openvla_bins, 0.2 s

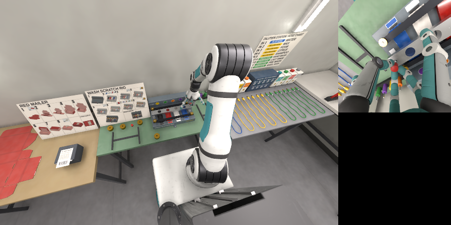R 175 -76 919, 0 58 82, -23 -79 56, 13, tips 0 -14 146, 89 -29 145, 8 12 146, -9 12 146, -98 -32 141. Base. Head -14 54. Camera 837, 0 -58 -81

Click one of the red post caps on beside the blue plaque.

129 128 129 128 128 128 1 128 128 128 128 128 128 128 128 128 128 128 128 128 128 128 128 128 128 128 128
